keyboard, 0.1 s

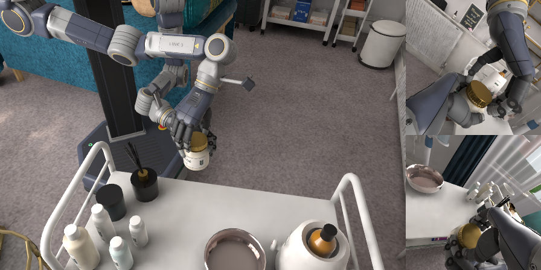R -11 551 558, 0 100 0, -64 0 -77, 57, tips 15 10 124, 21 83 126, 4 81 126, -12 80 122, -27 79 109. L -10 588 551, 21 25 -95, -98 5 -20, 58, tips 15 -10 125, 21 -81 125, 3 -84 125, -13 -86 122, -28 -83 109. Camera 1287, 1 69 72, 100 -1 0

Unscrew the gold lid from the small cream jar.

R> middle 0 0 1 ring 0 -1 0 little 0 -1 0 L> x15
